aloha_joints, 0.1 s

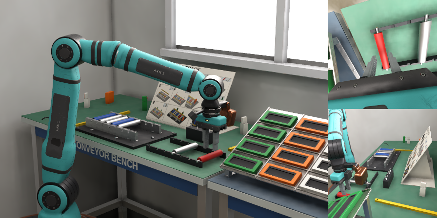R joints 41 4 104 0 72 -58, 532 -407 883, 0 0 -100, -30 96 0, 33. Base. Camera -496 -1936 1508, 46 85 -25, 88 -48 -1
[0.714, 0.064, 1.811, 0.005, 1.265, -1.016, 0.30, 0.000, 0.000, 0.000]

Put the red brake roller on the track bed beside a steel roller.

[0.713, 0.075, 1.853, 0.005, 1.212, -1.015, 0.30, 0.000, 0.000, 0.000]
